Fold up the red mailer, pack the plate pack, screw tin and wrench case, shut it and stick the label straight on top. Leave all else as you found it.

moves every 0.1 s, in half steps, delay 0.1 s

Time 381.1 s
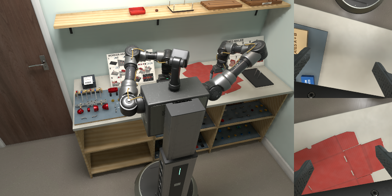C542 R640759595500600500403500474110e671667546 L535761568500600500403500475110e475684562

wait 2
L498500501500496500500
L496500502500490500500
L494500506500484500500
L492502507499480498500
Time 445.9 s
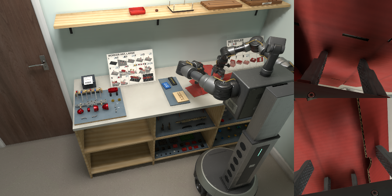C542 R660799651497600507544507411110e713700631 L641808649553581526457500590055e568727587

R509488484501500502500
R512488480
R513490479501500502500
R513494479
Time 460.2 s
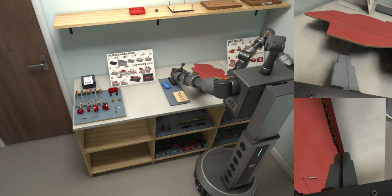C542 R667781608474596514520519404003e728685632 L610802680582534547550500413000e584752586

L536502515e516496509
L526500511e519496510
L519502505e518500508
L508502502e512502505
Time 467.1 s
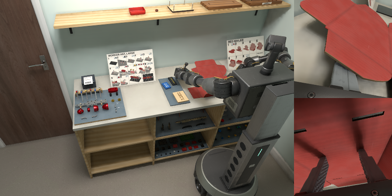C542 R676809631444581486526501403054e770723631 L616803682581534547550500413000e588752588

hold
R501524497
hold
R501526497
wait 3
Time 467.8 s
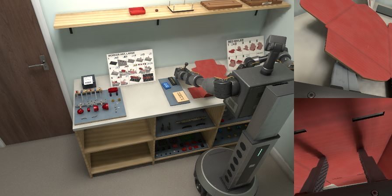C542 R676809631443581485526500403054e770723631 L616803681581534547550500413000e588752588

L503498505500502500500
L508494507
L511488508499504498500
L509484504499506498500e484482504
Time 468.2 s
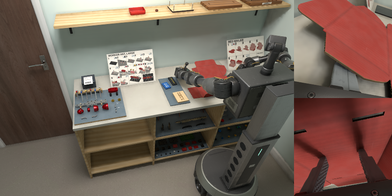C542 R676809631443581485526500403054e770723631 L617802682582534546549500413000e590752588

L511478503500506500500
L507472501500506500500
L508470498500506500500
L507470496498506501500
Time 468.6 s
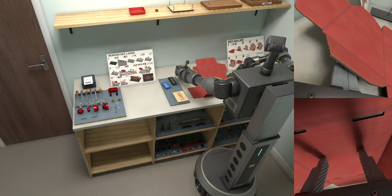C542 R676809631443581485526500403054e770723631 L619796681584533542544500410000e582746588

L507470492
L503470489499504498500
L504472486499506498500
L502472487500506500500
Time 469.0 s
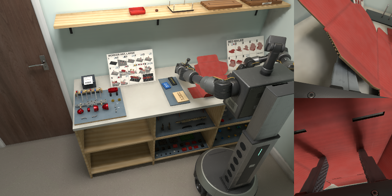C542 R676809631443581485526500403054e770723631 L620789678586534539541500409000e573739587

L504474486500504500500
L505474484500504500500
L505476484500506500500
L505476484
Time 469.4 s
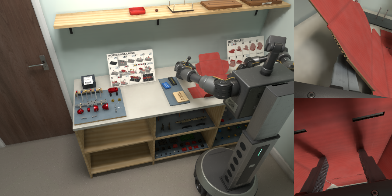C542 R676809631443581485526500403054e770723631 L621784675587534537539500408000e568735585

L505478484497504499500
L504482486497504499500
L503486489500504500500
L503492494
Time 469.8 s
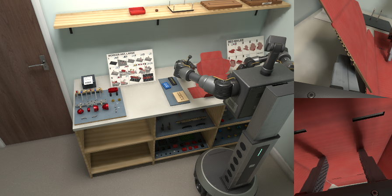C542 R676809631443581485526500403054e770723631 L622780672588534534536500407000e563730583

L503496496
hold
hold
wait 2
L502500499499504498500
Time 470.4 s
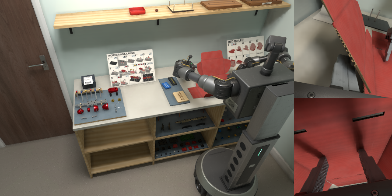C542 R676809631443581485526500403054e770723631 L622779670588534534536500407000e562729583

L503496494499508498500
L506492485500512500500
L507488480498516501500
L510486476498518501500
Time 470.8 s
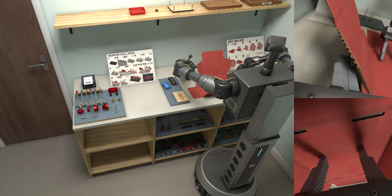C542 R676809631443581485526500403054e770723631 L623777668590533528529500404000e562728583

L511484474500520500500
L511484471500520500500
L511484471499518498500
L510486469499516498500
